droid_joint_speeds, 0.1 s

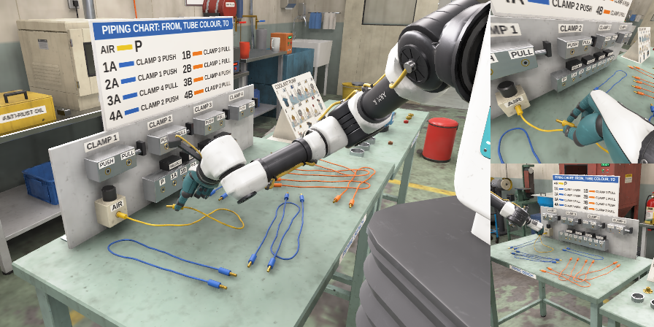R joints -24 55 109 3 -80 143, 347 -567 90, 49 -13 -86, -28 -96 -1, 1, tips 17 34 124, 17 56 126, 7 44 65, -10 42 58, -21 41 53. Torso joints 389. Base. Camera 430 251 528, -27 -88 -38, -96 29 1

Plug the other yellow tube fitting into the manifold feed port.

[0.25, -0.04, -0.33, 0.16, -0.29, 0.19, 1.00, 0.000, 0.000, 0.000, 0.000, 0.000, 0.000, 0.000, 0.000, 0.000, 0.000, 0.000, 0.000, 0.000, 0.000, 0.000, 0.000, 0.000, 0.000, 0.00]
